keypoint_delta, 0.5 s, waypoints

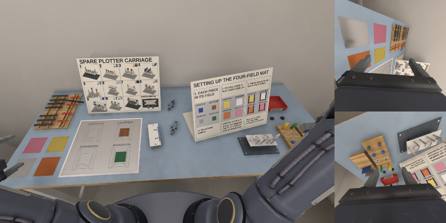R 598 513 334, -7 91 41, -98 -14 14, 65. L -591 535 246, -5 57 82, -3 -82 57, 110. Base. Head -3 50. Camera 665, 0 77 64, 100 0 0

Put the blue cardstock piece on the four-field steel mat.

R618565515510472546507494516 L501500500 B500500500
